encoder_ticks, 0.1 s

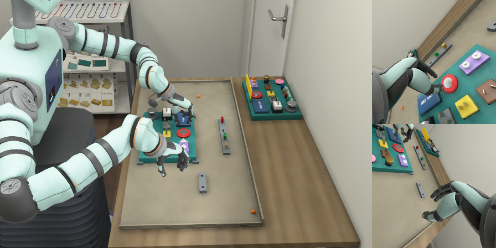R joints 38 82 -22 119 99 -71 33, 483 -288 948, 0 0 -100, 85 52 0, 39, tips 12 14 105, 18 65 106, 4 65 105. L joints 70 32 -58 108 71 -118 119, 518 29 881, 2 0 -100, -100 -4 -2, 11, tips 13 -23 104, 13 -56 105, 5 -37 62. Torso joints 205. Base. Camera 514 -1069 1670, 1 81 -59, 100 -2 -1
2485,2984,1797,3406,3173,1239,2428,39,12,14,105,18,65,106,4,65,105,2842,2412,1385,3272,2853,703,3396,11,13,-23,104,13,-56,105,5,-37,62,205,0,0,2048

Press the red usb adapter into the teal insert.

2485,2984,1797,3406,3173,1239,2428,39,12,14,105,18,65,106,4,64,105,2843,2437,1411,3188,2809,824,3250,11,13,-23,104,13,-56,105,5,-37,62,205,0,0,2048
